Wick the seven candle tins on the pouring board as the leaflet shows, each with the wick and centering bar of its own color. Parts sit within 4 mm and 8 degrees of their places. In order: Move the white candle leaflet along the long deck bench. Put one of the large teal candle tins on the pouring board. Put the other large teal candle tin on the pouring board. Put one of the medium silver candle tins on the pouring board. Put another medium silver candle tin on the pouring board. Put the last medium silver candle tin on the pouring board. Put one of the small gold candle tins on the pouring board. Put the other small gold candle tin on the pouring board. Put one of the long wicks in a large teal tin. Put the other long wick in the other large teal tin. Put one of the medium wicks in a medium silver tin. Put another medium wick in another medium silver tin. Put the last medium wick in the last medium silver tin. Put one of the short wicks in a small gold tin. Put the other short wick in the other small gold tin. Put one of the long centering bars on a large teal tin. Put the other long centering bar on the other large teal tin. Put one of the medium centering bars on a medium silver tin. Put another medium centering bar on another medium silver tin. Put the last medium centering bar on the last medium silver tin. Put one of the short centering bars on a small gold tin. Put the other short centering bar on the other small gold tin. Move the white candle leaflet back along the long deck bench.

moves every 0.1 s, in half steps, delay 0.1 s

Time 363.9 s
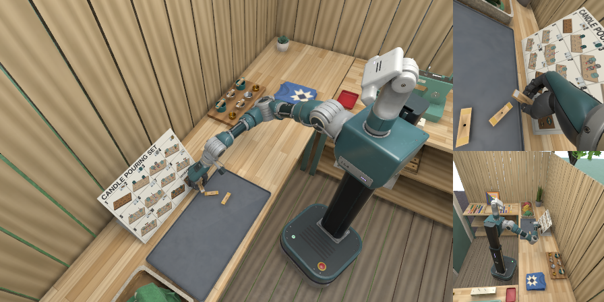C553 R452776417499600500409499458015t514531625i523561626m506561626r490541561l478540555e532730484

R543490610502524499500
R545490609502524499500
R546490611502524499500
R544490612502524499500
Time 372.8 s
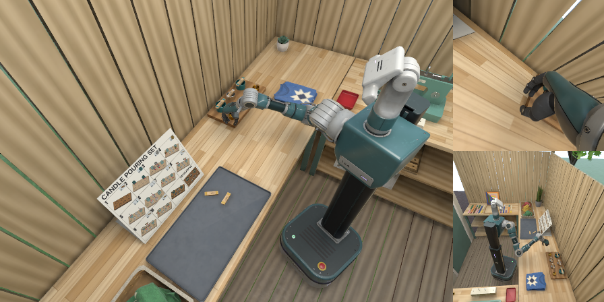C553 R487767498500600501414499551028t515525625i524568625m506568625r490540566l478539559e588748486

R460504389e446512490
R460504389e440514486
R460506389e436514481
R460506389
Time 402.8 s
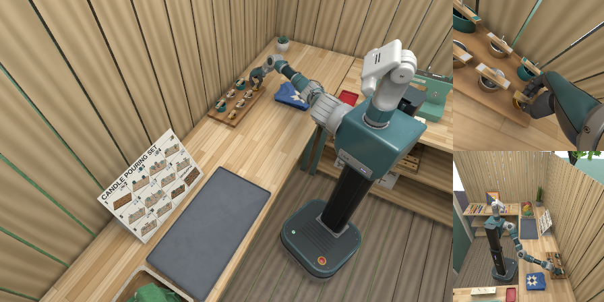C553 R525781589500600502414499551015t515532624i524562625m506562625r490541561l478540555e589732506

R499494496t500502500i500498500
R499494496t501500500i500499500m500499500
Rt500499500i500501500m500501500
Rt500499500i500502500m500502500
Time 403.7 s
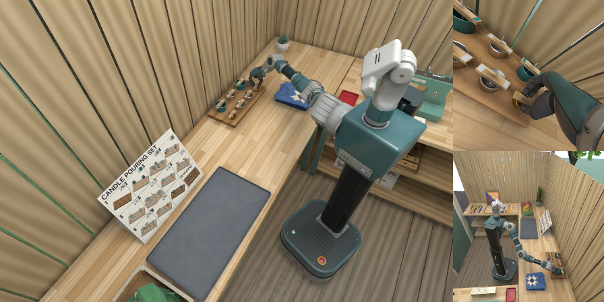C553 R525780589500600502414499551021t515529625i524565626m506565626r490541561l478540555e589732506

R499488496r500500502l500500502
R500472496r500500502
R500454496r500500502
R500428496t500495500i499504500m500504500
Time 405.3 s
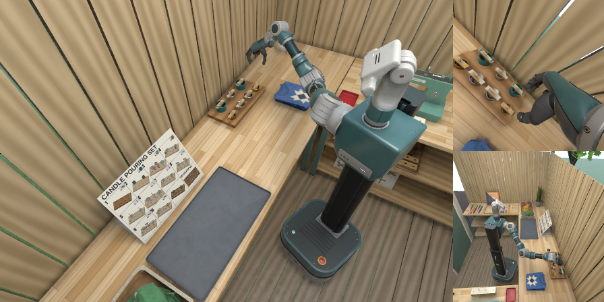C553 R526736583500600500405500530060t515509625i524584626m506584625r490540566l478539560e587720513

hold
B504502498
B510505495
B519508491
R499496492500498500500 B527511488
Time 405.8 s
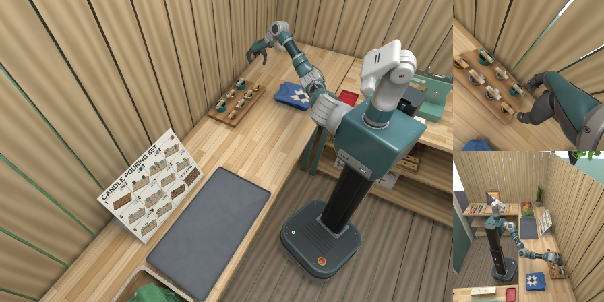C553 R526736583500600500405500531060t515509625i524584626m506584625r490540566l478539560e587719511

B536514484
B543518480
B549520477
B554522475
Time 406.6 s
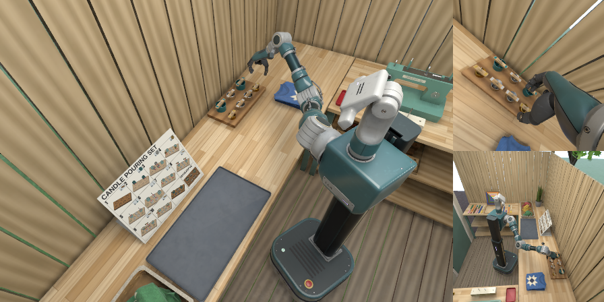C553 R526736559500600500409500541060t515509625i524584626m506584625r490540566l478539560e578719481

B570528467
B571528467
B570528467
B569527468
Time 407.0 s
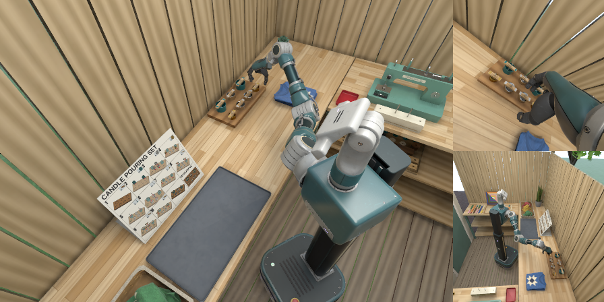C553 R524736540500600500413500549060t515509625i524584626m506584625r490540566l478539560e569719458

B567526469
B563525471
B559524472
B553521475
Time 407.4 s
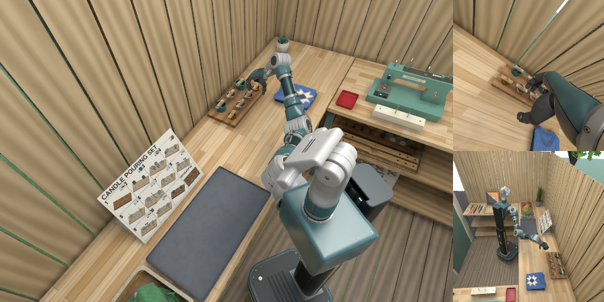C553 R521736523500600500418500557060t515509625i524584626m506584625r490540566l478539560e558719437

B548519477
B541517481
B534514484
B526511488
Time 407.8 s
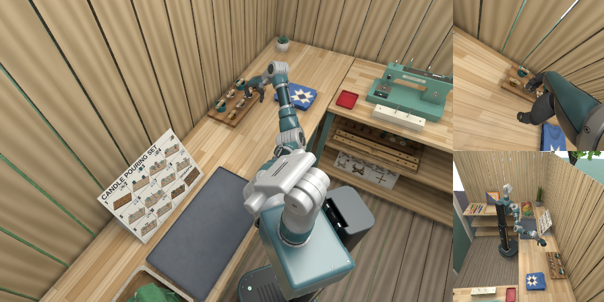C553 R518736510500600500422500562060t515509625i524584626m506584625r490540566l478539560e549719422

B519508491
B511505495
hold
hold
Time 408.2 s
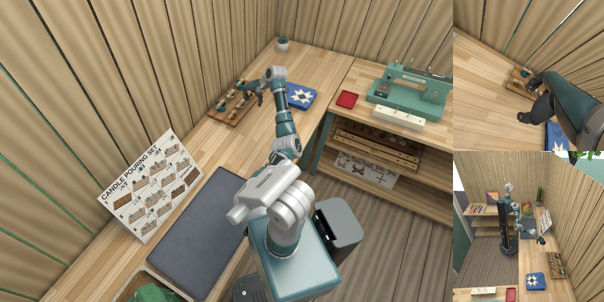C553 R516736505500600500423500564060t515509625i524584626m506584625r490540566l478539560e545719416

hold
hold
hold
hold
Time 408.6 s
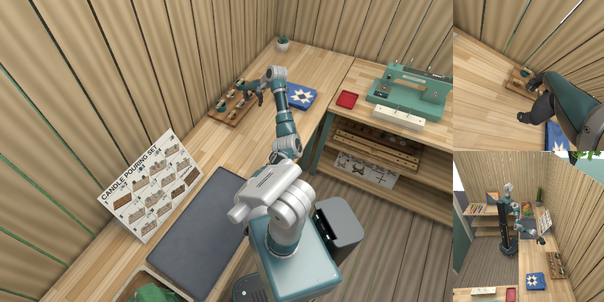C553 R516736505500600500423500564060t515509625i524584626m506584625r490540566l478539560e545719416

hold
hold
R479496481t500506500i500496500m500495501
R457492467t500511500i500490500m500490501
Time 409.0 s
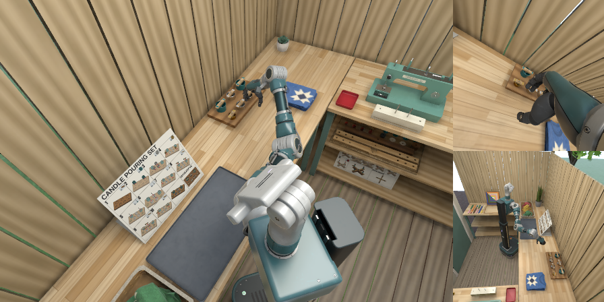C553 R516736505500600500423500564059t515510625i524584626m506584625r490540566l478539560e545719416

R430488448499500499500t500511500i500489500m500489500
R414484438496498496500t500504499i500498499m500498499l501500499
R405484431494498494500i500498500m500498500l501500500
R403484430493498493500t500500499i500498500m500498500
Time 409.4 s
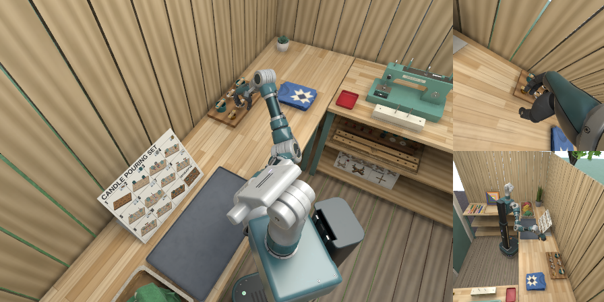C553 R502733495502600499423502564040t515520624i524575625m506575625r490540566l479539559e544725414

R403484430493498493500t500504500i500495500m500496500r500501498l500501499
R403482430492496491500t500499501i500499500m500499500r500501500l500501500
R403482430492496491500t500503500i500498499m500498499r500500499l500500499
R403484430492498491500t499500500i500501500m500501500r500500501l500500501
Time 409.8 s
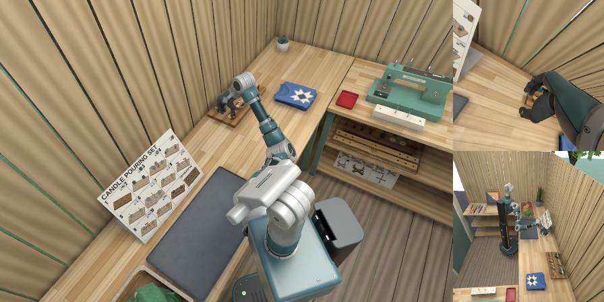C553 R483730480508600494422510562037t515520624i524572625m506572625r490541565l479540559e540727415

R402484431493498493500t500501500m500501500
R402484431493498493500r500500501
R403482430494498491500
R405484428494498491500
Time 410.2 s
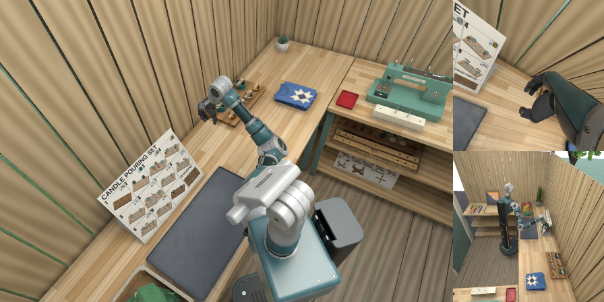C553 R464727467514599490422517561036t515521624i524573625m506572625r490540566l478539560e532725419

R405484431493496493500
R405484431492496491500e440462528
R405484431492498491500e436456526
R405484431493498493500e433454523
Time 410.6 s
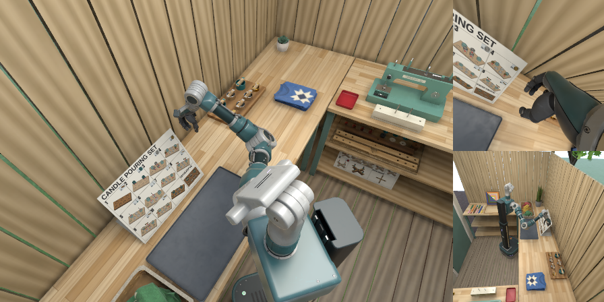C553 R445724453520597486422525558036t515521624i524573625m506573625r490540566l478539560e520720424

R405484431493498493500e429454519
R406484430493498493500e426448516
R406484430493498493500e423436513
R406484430493498493500
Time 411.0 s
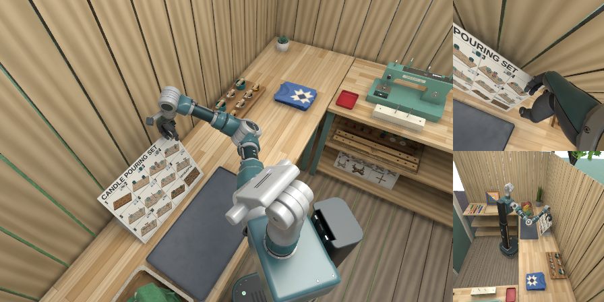C553 R425721439526595482423532556036t515521624i524573625m506573625r490540566l478539560e506710428

R406484430494498494500
R407482431496498496500
R416482437
R426484444
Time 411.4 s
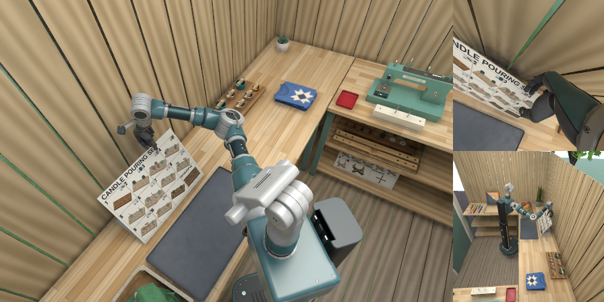C553 R406718425531593479424538553036t515521624i524573625m506573625r490540566l478539560e490695429

R447490457
R466492471
R486496486
hold
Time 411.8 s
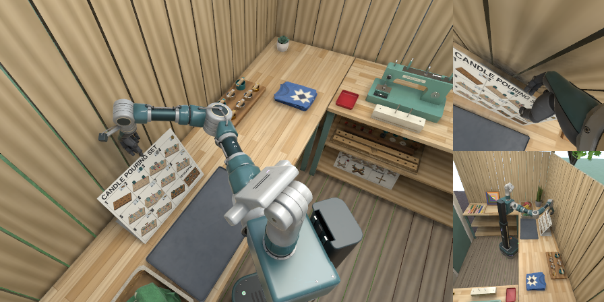C553 R396716417531593479424538553036t515521624i524573625m506573625r490540566l478539560e480685426

hold
hold
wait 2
R507498499
hold
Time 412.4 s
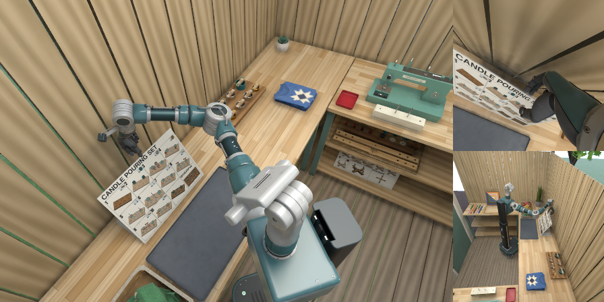C553 R395716417531593479424537553036t515521624i524573625m506573625r490540566l478539560e480685426

hold
hold
R492514500
R480530503500498500500
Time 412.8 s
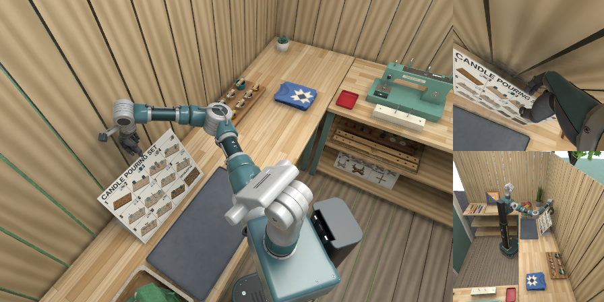C553 R396716417531593479424537553036t515521624i524573625m506573625r490540566l478539560e480685426

R479546504
R486552503
R496552499
R504546496
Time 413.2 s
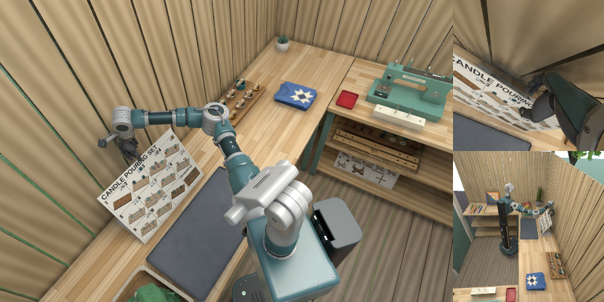C553 R392726418531593479424538552036t515521624i524573625m506573625r490540566l478539560e478684426

R510538493
R510528493
R507516496
hold
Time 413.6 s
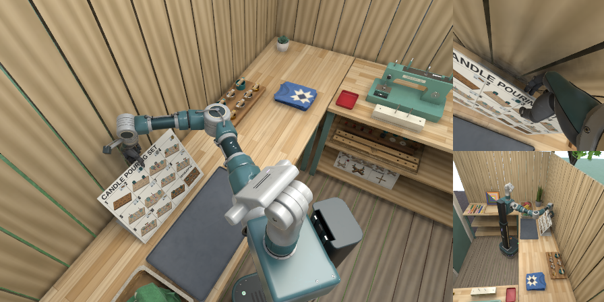C553 R393733417531593479424538552036t515521624i524573625m506573625r490540566l478539560e480686426

R503498497
hold
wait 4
R503496500
hold
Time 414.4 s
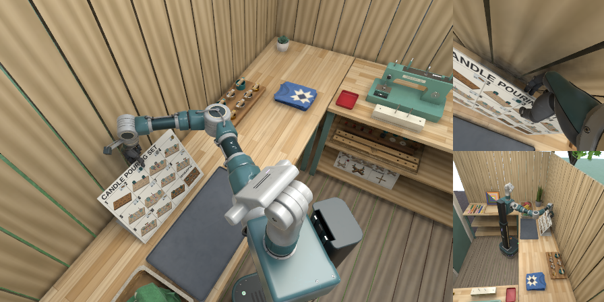C553 R393734417531593479423537552036t515521624i524573625m506573625r490540566l478539560e480687426

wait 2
Rt500505500i500495500m500495500
hold
Rt500505500i500495500m500495500
Rt500504500i500495500m500495500
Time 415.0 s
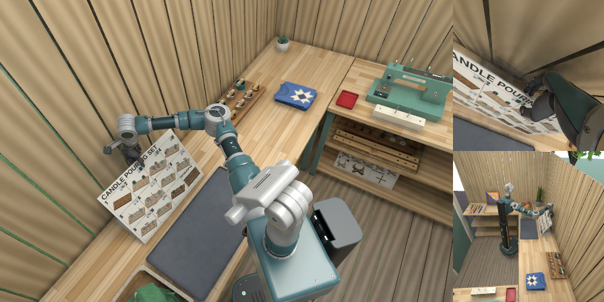C553 R393733417531593479423537552029t515525624i524569625m506569625r490540566l478539560e480687426

Rt500504500i500495500m500495500
Rt500504500i500495500m500495500
Rt500504500i500495500m500495500
Rt500504500i500495500m500495500
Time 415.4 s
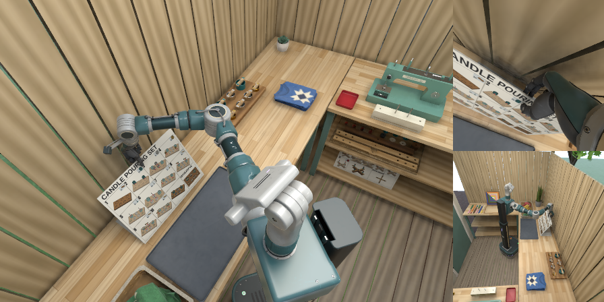C553 R393734417531593479423537552018t515530624i524563626m506563625r490540566l478539560e480687426

Rt500504500i500494500m500495500
Rt500504500i500494500m500495500
Rt499505500i500494500m500495500
Rt499505500i500494500m500495500
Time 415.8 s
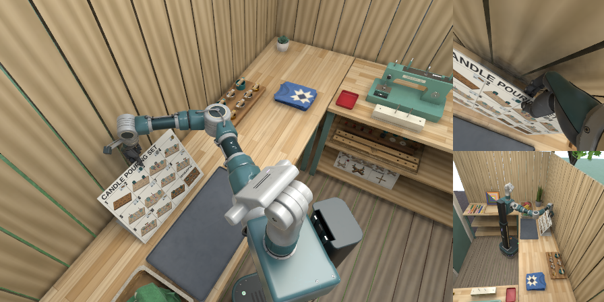C553 R393734417531593479423537552007t516534624i524556626m506557625r490540566l478539560e480687426

Rt500505500m500495500
Rt501508497i499496498m500497498r500500499l500500499
R509496494t502520492i497490495m499492495r500500497l500500498
R520492489t504531484i496485492m498487491l501500497
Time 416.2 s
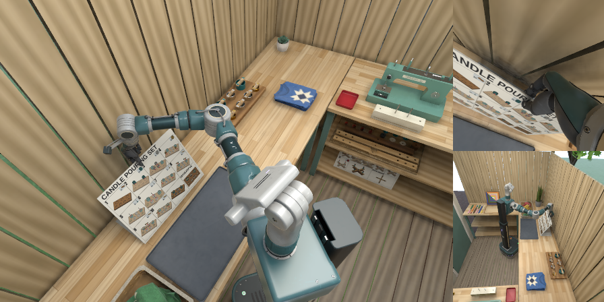C553 R393733417531593479423537552000t515537625i524552626m507552626r490540566l478539560e480686426

R531486483t504531484i496484492m498485491r500500497
R538484482t504532484i494482492m497484491r500500497l501501498
R538480482499498499500i493483492r500500497l501500498
R536476482i496482492r500500497l500500498
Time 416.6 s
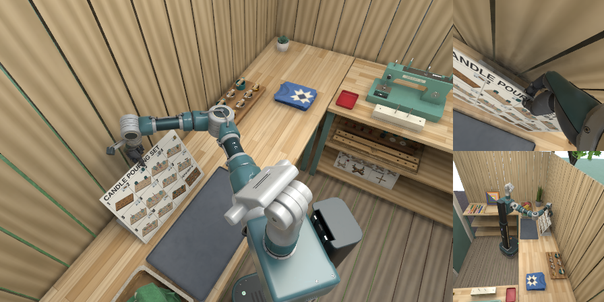C553 R397732415531593479423537552000t515540624i523552625m508552625r490540562l479540556e484690428

R527468485t504532483r500500497l500500498
R516452490
R509436494500500500500i494484492r500501497l500501498
R510430493
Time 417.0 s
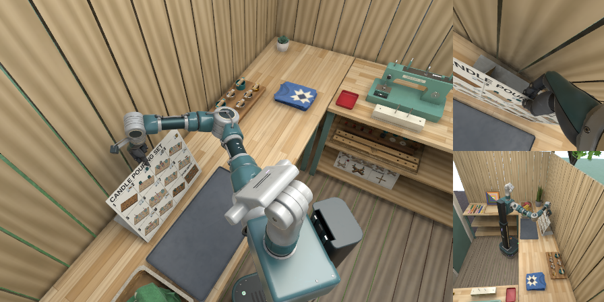C553 R403726412531593479423538552000t515539624i525550625m506552625r490540559l479540554e486692428

R517430489
R529436481t506533483r500501499l500501498
R533444476
R534452475
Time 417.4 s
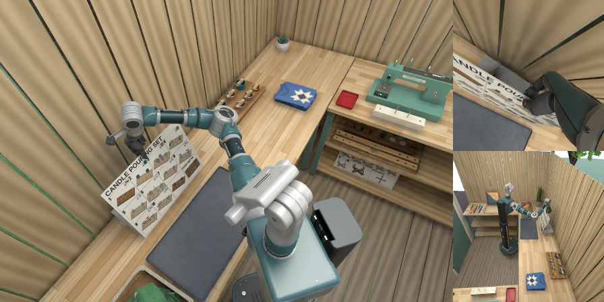C553 R406712410531593479423537552000t514539624i522551625m506551625r490541557l478541552e485690428

R529462478t505533483m499486492r499502499
R523472483
R516482490
hold
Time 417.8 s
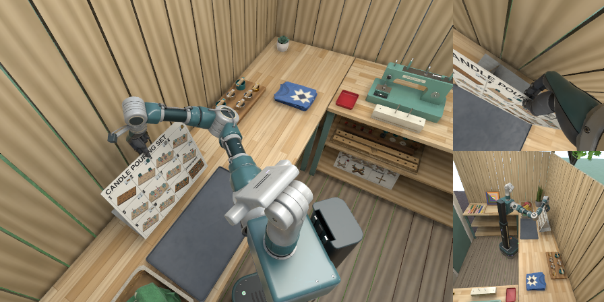C553 R411705406531593479423537552000t514539624i522551625m504551625r490543556l478542551e485690428

hold
hold
hold
hold
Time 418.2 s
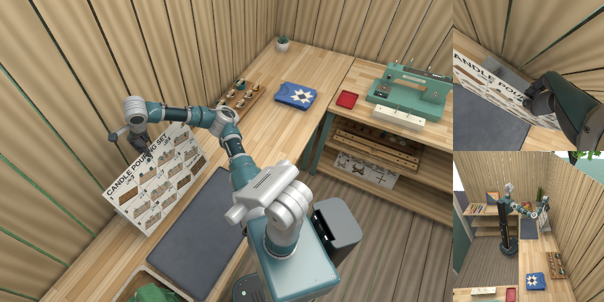C553 R412704406531593479423538552000t514539624i522551626m504551624r490543556l478542551e485690428

R501498496
hold
hold
hold
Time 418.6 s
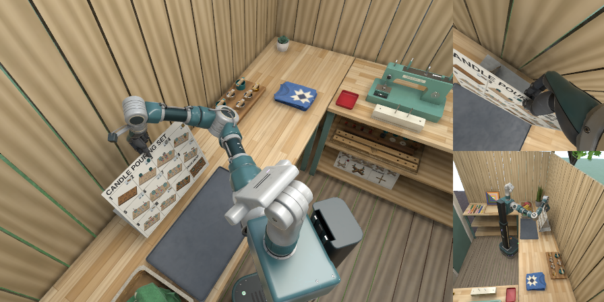C553 R412704406531593479423538552000t514539624i522551625m504551624r490543556l478542551e485690428

hold
B496499500
B490498500
Rt504533483 B483496500
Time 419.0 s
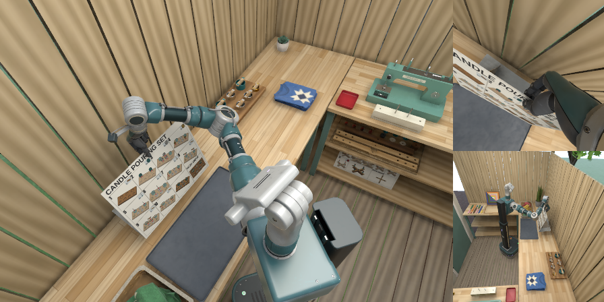C553 R412704406531593479423538552000t514539624i522551625m504551625r490543556l478542551e485690428

B476494500
B468492500
B461490500
B456489500
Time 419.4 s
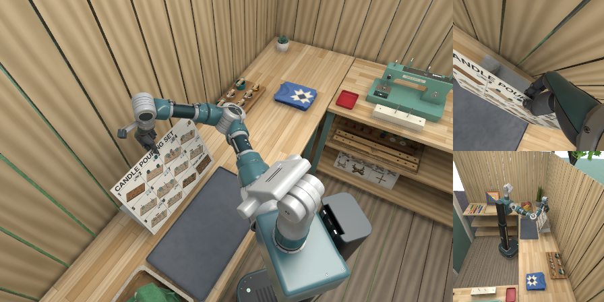C553 R420704410531593479423538552000t514539624i522551625m504551625r490543556l478542551e493691432

B451487500
B445486500
B440485500
B437485499
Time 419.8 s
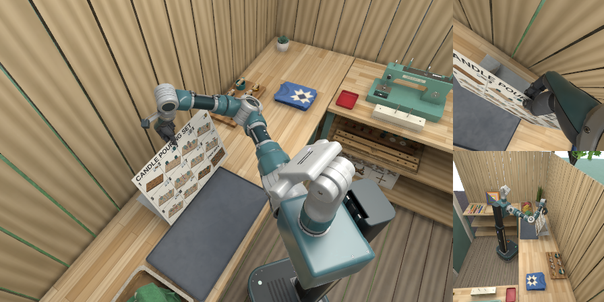C553 R437704420531593479423538552000t514539624i522551625m504551625r490543556l478542551e511690443

B434484499
B432483500
B430482500
B429482500
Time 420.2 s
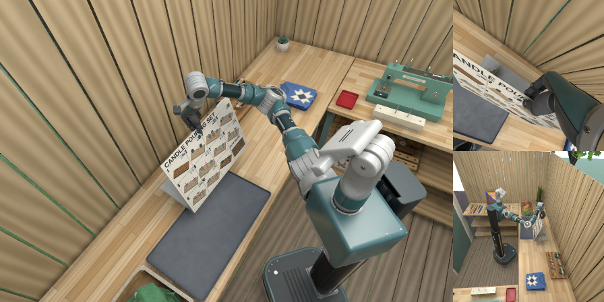C553 R462704433531593479423538552000t514539624i522551625m504551625r490543556l478542551e535690456

B428482500
B429483500
B430483500
B432483500
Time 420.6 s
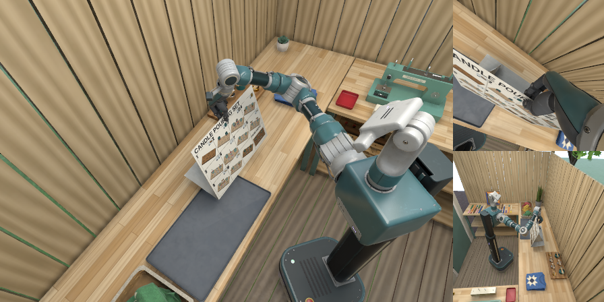C553 R488704448531593479423538552000t514539624i522551625m504551625r490543556l478542551e561690470

B435483500
B439485500
B443486500
Rt503532483m501486492 B448487500
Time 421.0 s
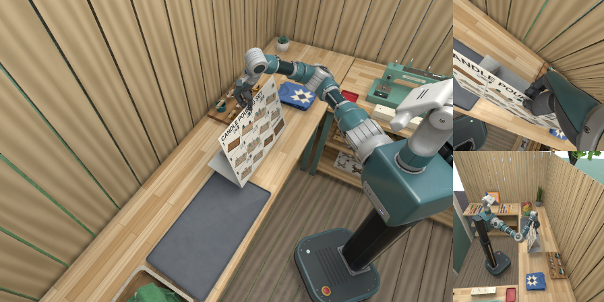C553 R512704462531593479423538552000t514539624i522551625m504551625r490543556l478542551e584690484

B453488500
B459490500
B465492500
B472493500
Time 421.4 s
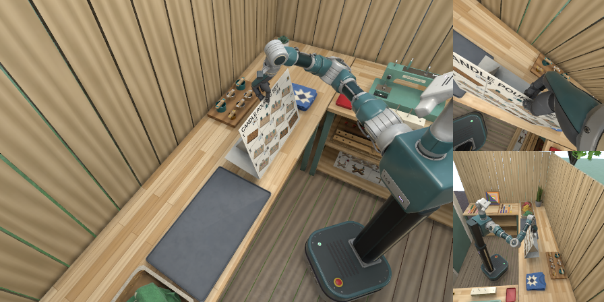C553 R529704472531593479423538552000t513539624i522551625m505551625r490543556l478542551e602690494

B479495500
B486496500
hold
hold
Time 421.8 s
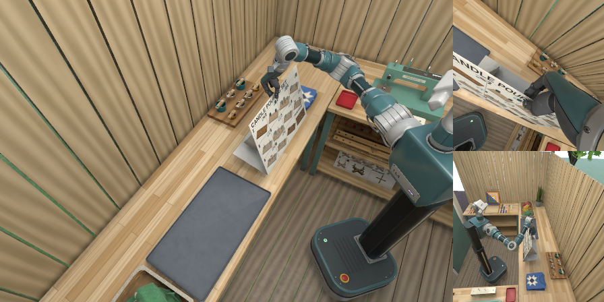C553 R538704476531593479423538552000t513539624i522551625m505551625r490543556l478542551e611690499

hold
hold
hold
hold
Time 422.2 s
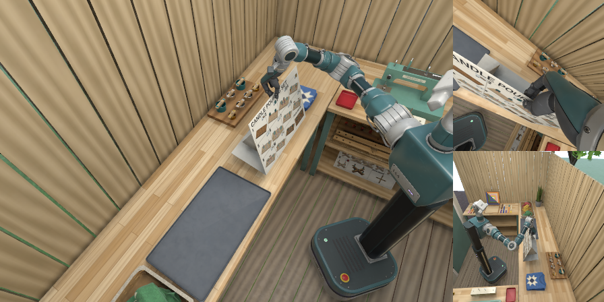C553 R537704476531593479423538552000t513539624i522551625m505551625r490543556l478542551e611690499

R499510507
R491526514
R484546521
R481554524
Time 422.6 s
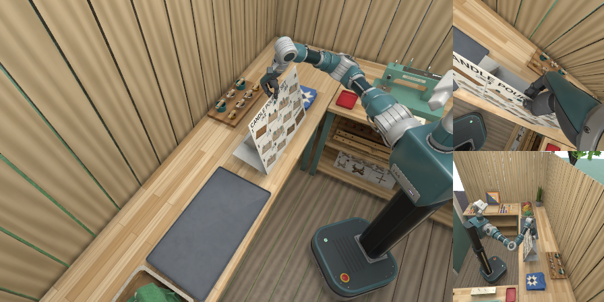C553 R537707478531593479423538552000t513539624i522551625m505551625r490543556l478542551e611691499

R483560522501498501500
R487560518
R491554511
R494544506
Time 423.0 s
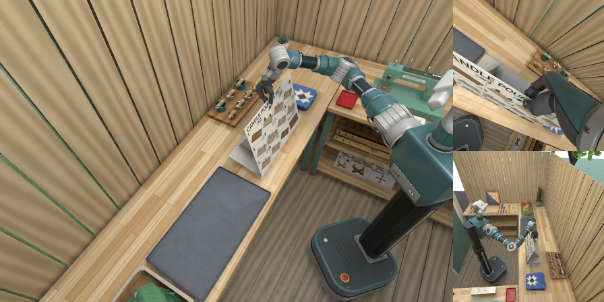C553 R533719483531593479423537551000t513539624i522551625m505551625r490543556l478542551e613694499

R491534506
R489528508
R483520514
R481516518
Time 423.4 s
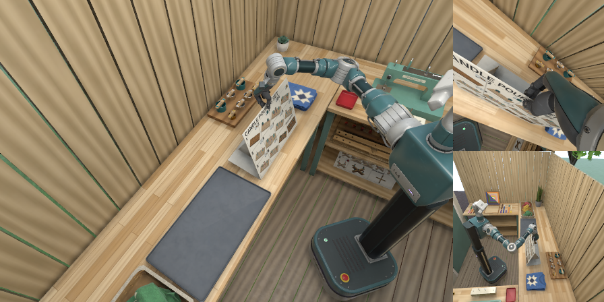C553 R530727485531593479423537551000t513539624i522551625m505551625r490543556l478542551e614695499

R480516520
R480516520
R480518520
R481518518
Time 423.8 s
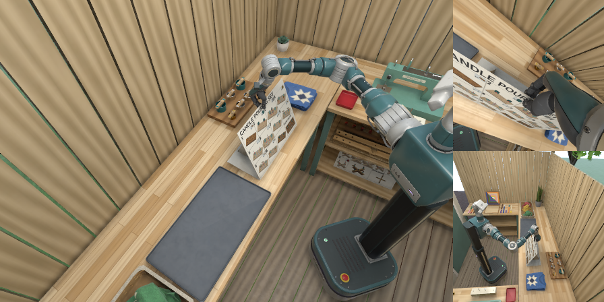C553 R525731489531593479423537551000t513539624i522551625m505551625r490543556l478542551e611691499

R484516515
R489514514
hold
hold
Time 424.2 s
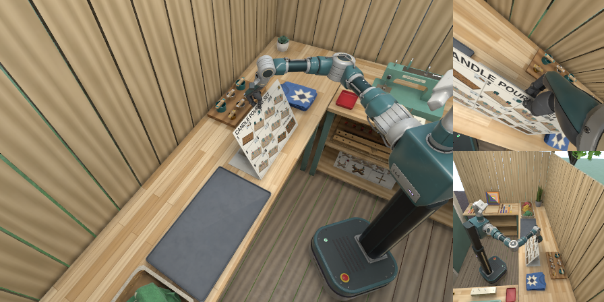C553 R521734492531593479423537551000t513539624i522551625m505551625r490543556l478542551e609689498

hold
hold
R501506501t501517493i499491496m500493496
Rt500501500i500501500m500499500
Rt500499500m500501500
